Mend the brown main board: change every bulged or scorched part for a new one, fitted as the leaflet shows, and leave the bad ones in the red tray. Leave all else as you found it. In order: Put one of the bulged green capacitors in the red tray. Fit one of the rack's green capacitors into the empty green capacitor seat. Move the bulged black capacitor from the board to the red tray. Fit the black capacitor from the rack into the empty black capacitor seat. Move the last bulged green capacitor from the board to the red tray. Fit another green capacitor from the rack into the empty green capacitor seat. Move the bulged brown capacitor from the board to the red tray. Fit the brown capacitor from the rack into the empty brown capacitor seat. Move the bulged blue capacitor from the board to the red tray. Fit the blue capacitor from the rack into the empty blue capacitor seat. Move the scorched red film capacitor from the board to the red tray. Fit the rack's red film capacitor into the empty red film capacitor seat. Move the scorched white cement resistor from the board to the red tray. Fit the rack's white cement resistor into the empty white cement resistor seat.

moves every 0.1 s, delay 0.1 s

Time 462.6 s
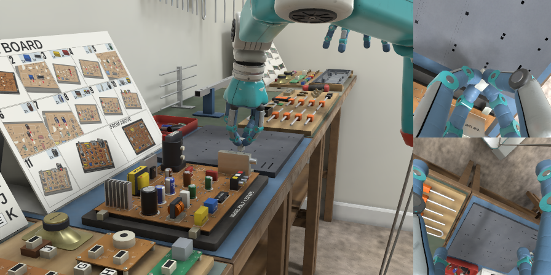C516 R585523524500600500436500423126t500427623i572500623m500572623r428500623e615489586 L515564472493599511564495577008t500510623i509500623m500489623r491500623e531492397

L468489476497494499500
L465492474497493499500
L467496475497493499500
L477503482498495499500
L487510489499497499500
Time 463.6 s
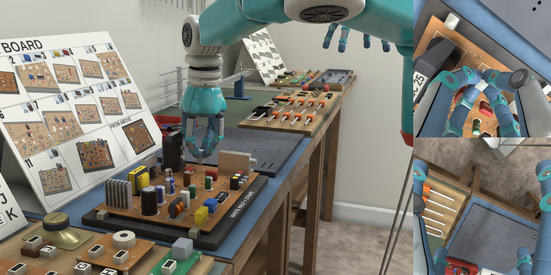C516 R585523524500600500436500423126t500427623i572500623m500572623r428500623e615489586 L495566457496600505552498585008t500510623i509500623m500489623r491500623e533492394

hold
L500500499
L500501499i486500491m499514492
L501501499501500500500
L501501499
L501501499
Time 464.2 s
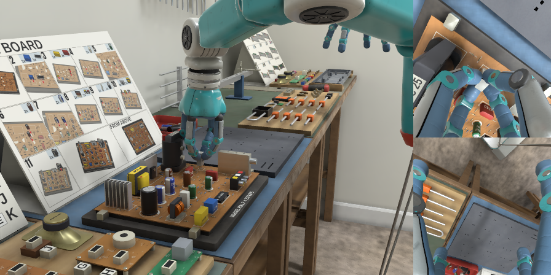C516 R585523524500600500436500423126t500427623i572500623m500572623r428500623e615489586 L495567457495600505552498585008t500510623i509500623m500489623r491500623e533493394

L500502500t500490495i485500492m499515492r516500491
Lt500489493i484500490m499517490r518500489
Lt500487493i482500489m499519489r520500488
Lm499519489
Lm499519489
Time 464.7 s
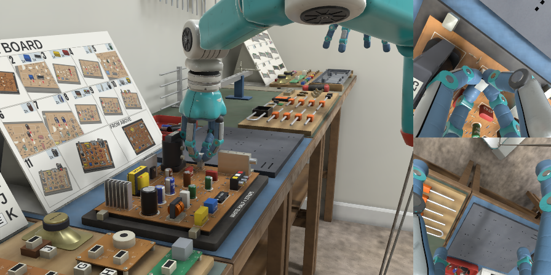C516 R585523524500600500436500423126t500427623i572500623m500572623r428500623e615489586 L495568457495600505552498585008t500510622i509500623m500489623r491500623e533493394

Lm499519489
L500502500m499519489
L500504499m499519489
Lm499519489
Lm499519489
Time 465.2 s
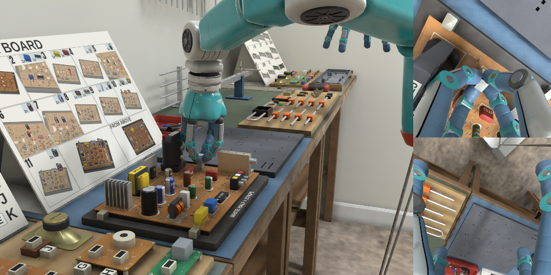C516 R585523524500600500436500423126t500427623i572500623m500572623r428500623e615489586 L495569457495600505552498585008t500510623i509500623m500489623r491500623e533493394

L500502500m499519489
Lm499519489
Lt500487492m499519489
Lm499519489
L500502499500502500500t500488493i483500490m499517490r518500489
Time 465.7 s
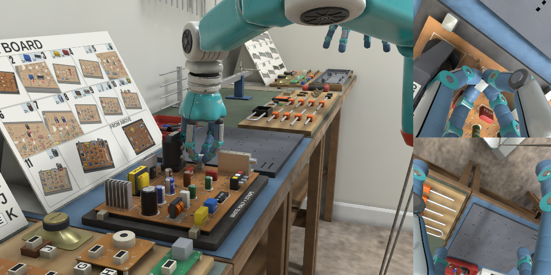C516 R585523524500600500436500423126t500427623i572500623m500572623r428500623e615489586 L495569457495600505552498585008t500510623i509500623m500489623r491500623e533493394

L501501499500507501500t500490495i486500492m499515492r515500491
L501500499499513501500t500492495i487500493m498513493r514500492
L500499500499520501500t500493496i489500494m498512494r512500494
L500499500499522501500i490500494m498511494r511500494
L500499499499515501500t500493497i490500495m498510495
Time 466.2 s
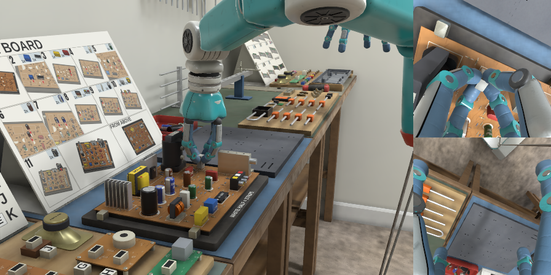C516 R585523524500600500436500423126t500427623i572500623m500572623r428500623e615489586 L495569457495600505570499572009t500511623i510500623m500488623r490500623e533493394

Li491500495m498510495r511500494
L500499500t500493497m498510496r510500495
Lm498509496
Lt500495498i493500497m499507497r508500497
Lt500498499i498500499m500503499r503500499
L500498500t500501500i501500500m500499500r499500500
L500497500t500502500i502500500m500498500r498500500
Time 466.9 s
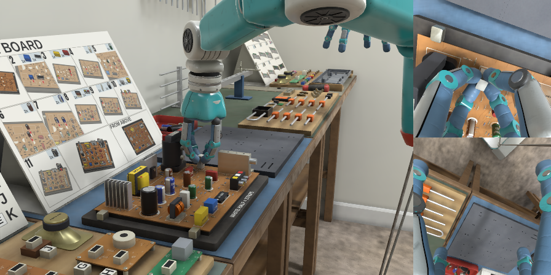C516 R585523524500600500436500423126t500427623i572500623m500572623r428500623e615489586 L495568457495600505575500566010t500511623i510500623m500488624r490500624e533493394

L500496500t500503499i503500499m500497499r497500499
L500491499499500499500t500503499i503500499m500497499r497500499
L500487499498500498500
L501488500497500497500t500501500i502500500m500499500r497500500
L501491501496500497500m500501500
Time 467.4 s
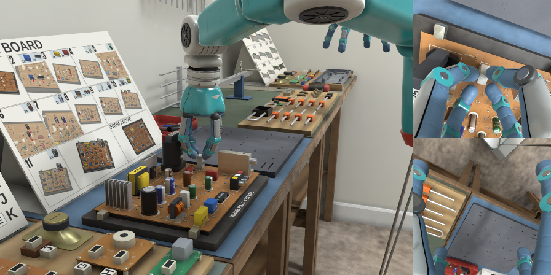C516 R585523524500600500436500423126t500427623i572500623m500572623r428500623e615489586 L495566456497600504576500565018t500515623i514500623m500484623r486500623e533493395

L500495500497500498500
hold
hold
L501498500
L501498500t500496500i496500500m500504500r505500499
hold
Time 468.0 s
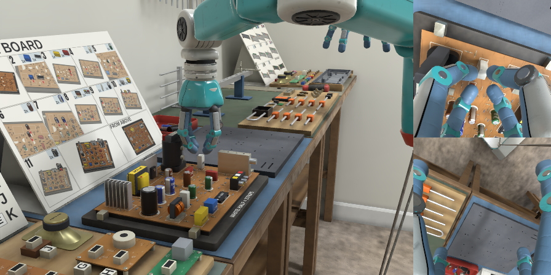C516 R585523524500600500436500423126t500427623i572500623m500572623r428500623e615489586 L495564457500600500576500565018t500516623i515500623m500484623r484500623e532493396

Lt500495500i495500500m500505500r505500500
Lt500496500i495500500m500505500r504500500
Lt500496500i495500500m500505500r505500500
Lt500495500i495500500m500505500r505500500
Lt500495500i495500500m500505500r505500500
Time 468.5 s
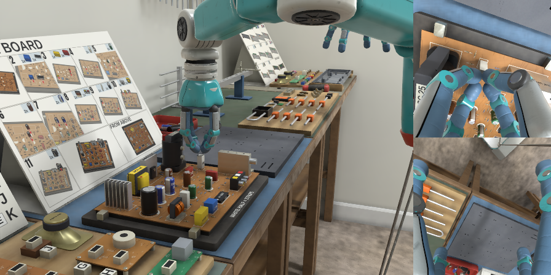C516 R585523524500600500436500423126t500427623i572500623m500572623r428500623e615489586 L495564457500600500576500565005t500509623i509500623m500491623r490500623e532493396

Lt500495500i494500500m500506500r506500500
Lt500496498i493500497m500506497r506500497
L501500500t500490495i486500492m500514492r514500492
L501502500t500485491i479500486m500521486r521500486
L500504500t500483490i477500484m500523485r523500485
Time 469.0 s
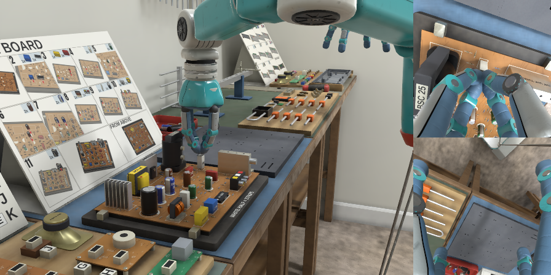C516 R585523524500600500436500423126t500427623i572500623m500572623r428500623e615489586 L495564457500600500576501565000t500507624i507500624m500493624r493500624e532493396

L500505499t500484490
L501504499i477500485
L501505499
hold
hold
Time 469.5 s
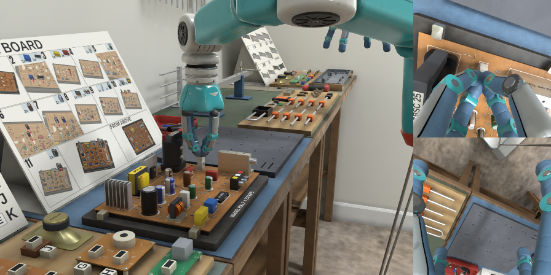C516 R585523524500600500436500423126t500427623i572500623m500572623r428500623e615489586 L495566457499600500576501565000t500505624i506500624m500494624r494500624e531494396

L501499499
L501494499
L501487499
L501482500
L501487500
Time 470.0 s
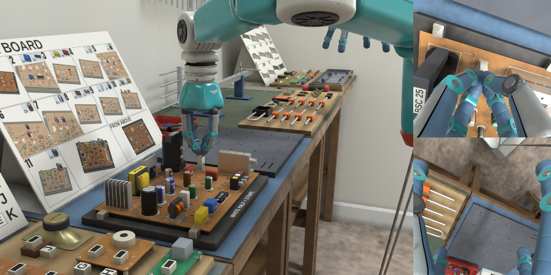C516 R585523524500600500436500423126t500427623i572500623m500572623r428500623e615489586 L495564457500600500576500565000t500505624i506500624m500494624r494500624e532493396

hold
hold
hold
L500493499t500486491i478500485m500521486r521500486
L500488499t500503501i496500498m500503498r503500498
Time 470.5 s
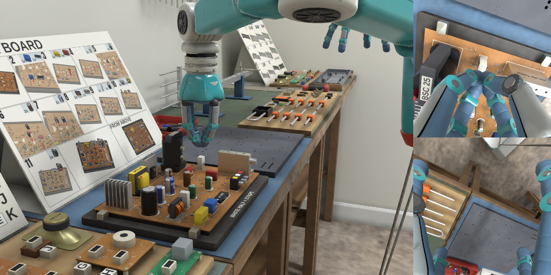C516 R585523524500600500436500423126t500427623i572500623m500572623r428500623e615489586 L495561457500600500576500565000t500505624i506500624m500494624r494500624e532492396

L501486500t500540506i536500506m500464506r464500506
L501486500t500557503i563500500m500443503r439500501
L500483499t500556497i561500497m500439497r439500497
L500480500t500533493r461500493
L500479500t500515495
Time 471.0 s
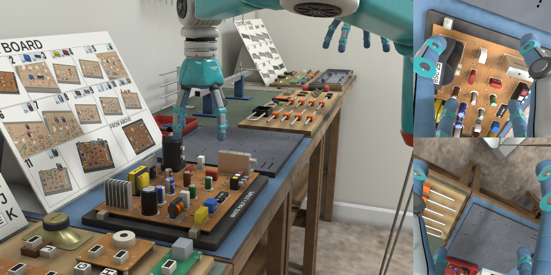C516 R585523524500600500436500423126t500427623i572500623m500572623r428500623e615489586 L495553457500600500576501565111t500564627i562500627m500440628r438500627e533491395

L500478500m500492497
L501477499t500502499
L503477499
L504475499500501500500
L504475499
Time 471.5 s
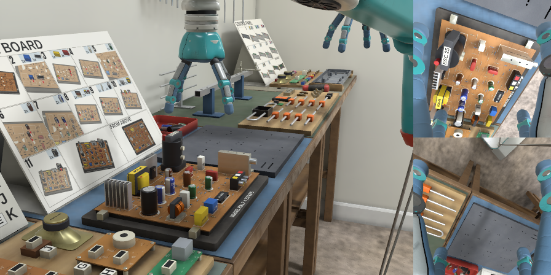C516 R585523524500600500436500423126t500427623i572500623m500572623r428500623e615489586 L496542457500600500576500565126t500573623i572500623m500427623r428500623e534489395

L506478499500501499500
L510480499500501500500
L514483499500502500500
L518486499500503500500
L519489499500503500500
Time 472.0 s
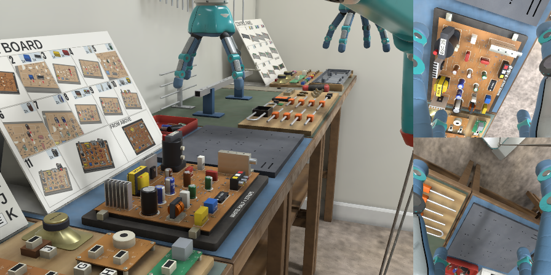C516 R585523524500600500436500423126t500427623i572500623m500572623r428500623e615489586 L501531456500600500578500563126t500573623i572500623m500427623r428500623e536486394

L518491499500503500500
L514496500
L512501499500502499500
L511503499
L509503499500501500500
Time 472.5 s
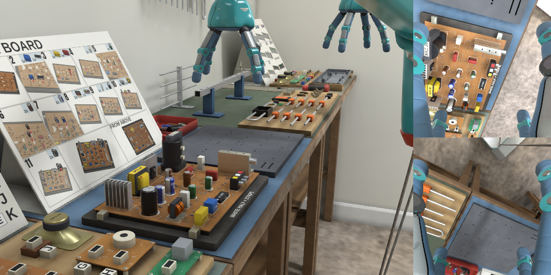C516 R585523524500600500436500423126t500427623i572500623m500572623r428500623e615489586 L509530456500600500581500559126t500573623i572500623m500427623r428500623e539484391

L506502500
hold
hold
L500498499
hold
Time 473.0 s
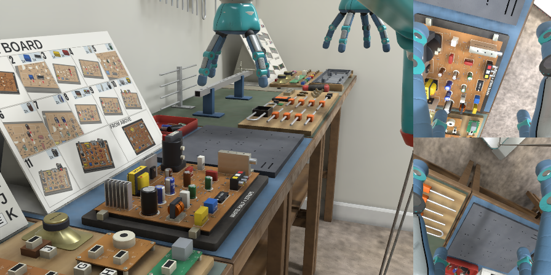C516 R585523524500600500436500423126t500427623i572500623m500572623r428500623e615489586 L511531456500600500581500559126t500573623i572500623m500427623r428500623e540484390

hold
hold
hold
hold
hold
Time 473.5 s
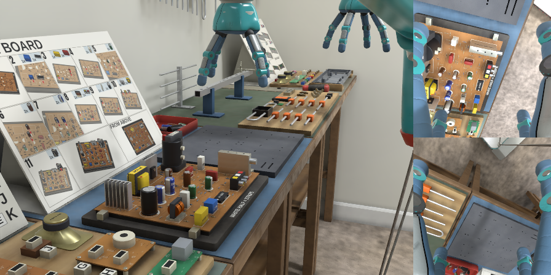C516 R585523524500600500436500423126t500427623i572500623m500572623r428500623e615489586 L511531456500600500581500559126t500573623i572500623m500427623r428500623e540484390

done
